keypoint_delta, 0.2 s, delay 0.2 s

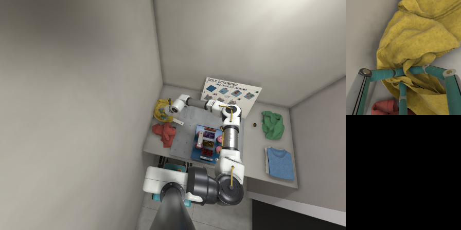R -105 1105 498, -45 87 20, 79 49 -36, 10, tips 0 2 196, 9 14 196, -15 8 196. Base. Camera 1915, -1 92 40, 100 1 0

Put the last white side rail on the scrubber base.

R494501502508503498491493505t500506497i484482491m521489491 B500501501
